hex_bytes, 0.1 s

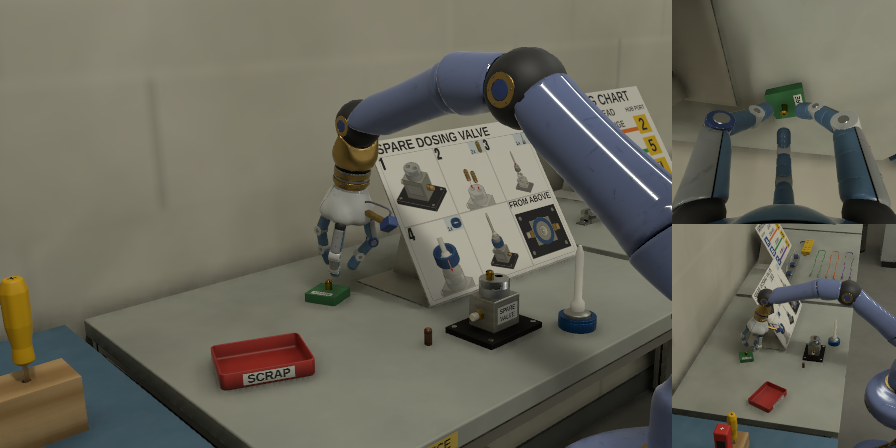R -10 372 1167, -16 96 22, -95 -9 -29, 29, tips 0 -23 146, 20 12 146, -20 11 147. Camera 443, -1 25 97, 100 4 0

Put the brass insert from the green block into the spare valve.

7AF81E852802810820CAE800800800800800800800800800
